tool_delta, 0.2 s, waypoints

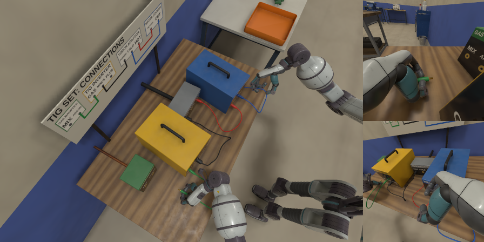R 446 943 572, -8 75 -65, -90 23 38, 19, tips 24 31 133, 25 86 135, 9 55 94. L 16 1199 73, -53 82 22, 37 0 93, 0, tips 24 -42 133, 27 -70 135, 9 -55 79. Base. Camera 1211, 0 92 40, 100 0 0

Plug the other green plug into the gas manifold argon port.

R500499500500500500500 L521501482494498498499t504480491i504518490m500500501 B500500500
